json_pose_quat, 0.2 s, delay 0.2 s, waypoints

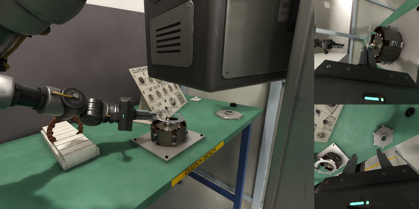R 442 -281 242, 0 0 -100, 0 -100 0, 58. L 352 75 113, -22 -96 -17, 4 17 -98, 2. Base. Camera -177 302 328, 87 -40 -29, -43 -90 -4
{"right": {"position": [0.442, -0.281, 0.242], "rotation": [0.002, 1.000, -0.002, 0.001], "gripper": 0.058}, "left": {"position": [0.352, 0.075, 0.113], "rotation": [0.072, -0.088, -0.761, 0.638], "gripper": 0.002}, "base": [0.000, 0.000, 0.000]}

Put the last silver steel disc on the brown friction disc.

{"right": {"position": [0.442, -0.282, 0.242]}, "left": {"position": [0.352, 0.075, 0.102], "rotation": [0.072, -0.088, -0.761, 0.639], "gripper": 0.000}}
